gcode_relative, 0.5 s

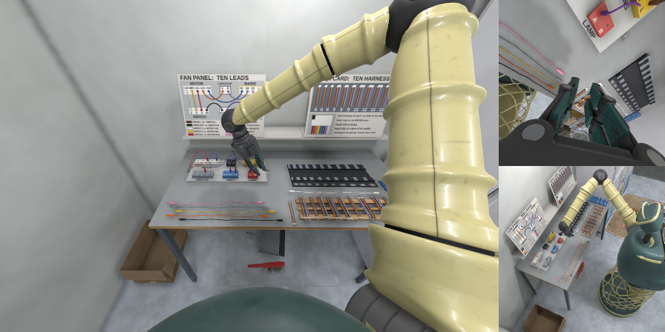R 634 -231 171, -18 -37 -91, 28 -91 32, 22. Base. Head -18 40. Camera 131 -27 638, 73 -24 -64, -31 -95 0

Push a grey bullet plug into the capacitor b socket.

G91 G1 X-40.0 Y-1.0 Z-31.6 A-8.0 B26.7 C18.2 S40.3
